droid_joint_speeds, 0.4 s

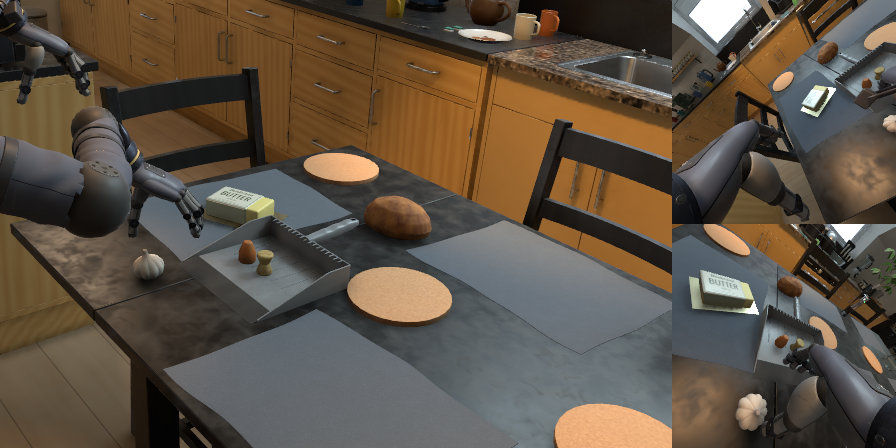R joints 64 21 -82 91 -150 89 -88, 586 -58 94, 0 1 -100, 92 -38 0, 90, tips 15 -6 124, 21 99 126, 4 99 126, -13 100 122, -28 99 105. L joints 61 46 -46 122 49 -101 54, 515 210 278, 0 0 -100, -100 0 0, 96, tips 15 12 123, 21 -106 124, 4 -106 125, -13 -107 122, -28 -104 102. Torso joints 681. Camera 2 -1148 711, 61 66 -44, 76 -65 7

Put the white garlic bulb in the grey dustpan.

[0.10, -0.05, -0.19, 0.09, 0.10, 0.10, 0.28, 0.07, 0.000, 0.000, 0.000, 0.000, 0.000, 0.000, 0.000, 0.000, 0.000, 0.000, 0.000, 0.000, 0.000, 0.000, 0.000, 0.01, 0.00, 0.00, 0.00, 0.01, -0.01, 0.00, 0.00, 0.000, 0.000, 0.000, 0.000, 0.000, 0.000, 0.000, 0.000, 0.000, 0.000, 0.000, 0.000, 0.000, 0.000, 0.000, -0.004]
